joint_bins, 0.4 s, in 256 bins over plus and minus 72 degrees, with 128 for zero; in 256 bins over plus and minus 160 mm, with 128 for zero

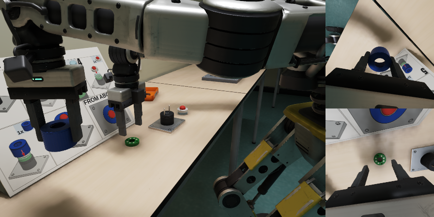R joints 84 7 -91 67 -94 87 -89, 507 0 58, 0 0 -100, -52 -86 0, 65. L joints 88 19 -73 43 76 -100 106, 608 208 146, 0 0 -100, 99 -11 0, 55. Torso joints 301. Base. Camera 429 561 320, -3 -93 -35, -100 4 -3

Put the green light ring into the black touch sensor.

126 128 127 127 127 126 128 152 128 128 128 128 128 128 128 107 128 128 128 128
